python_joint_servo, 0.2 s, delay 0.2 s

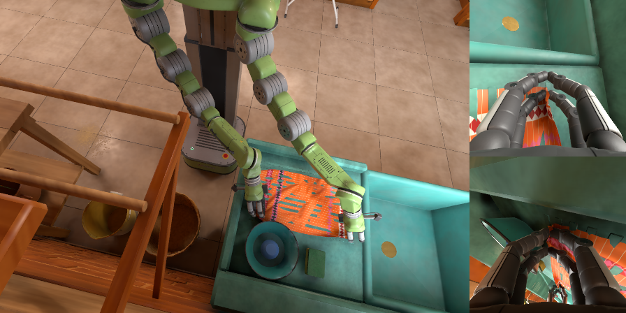R joints -51 54 2 41 145 66 37, 613 363 31, 60 35 -72, -79 12 -60, 0, tips 18 -3 147, 18 8 148, -18 5 147, -18 -5 147. L joints 45 54 11 31 159 64 -62, 617 759 32, 42 50 -76, 90 -12 42, 0, tips 18 5 147, 18 -6 148, -18 -8 149, -18 6 148. Torso joints 584. Camera 790 251 938, -40 -4 -91, -21 98 6
right.servo_j([-0.891, 0.951, 0.033, 0.721, 2.527, 1.156, 0.645])
right.gripper.move(0.000)
right.move_thumb(0.018, -0.003, 0.147)
right.move_index(0.018, 0.008, 0.148)
right.move_middle(-0.018, 0.005, 0.147)
right.move_ring(-0.018, -0.005, 0.147)
left.servo_j([0.791, 0.937, 0.191, 0.542, 2.773, 1.121, -1.078])
left.gripper.move(0.000)
left.move_thumb(0.018, 0.005, 0.147)
left.move_index(0.018, -0.006, 0.148)
left.move_middle(-0.018, -0.008, 0.149)
left.move_ring(-0.018, 0.006, 0.148)
torso.move(0.584)

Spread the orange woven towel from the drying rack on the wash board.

right.servo_j([-0.900, 0.908, 0.157, 0.812, 2.515, 1.430, 0.498])
right.move_thumb(0.018, 0.010, 0.140)
right.move_index(0.018, -0.013, 0.138)
right.move_middle(-0.018, -0.013, 0.138)
right.move_ring(-0.018, 0.013, 0.138)
left.servo_j([0.819, 0.902, 0.335, 0.578, 2.711, 1.378, -1.210])
left.move_thumb(0.018, -0.008, 0.141)
left.move_index(0.018, 0.014, 0.138)
left.move_middle(-0.018, 0.014, 0.137)
left.move_ring(-0.018, -0.014, 0.138)
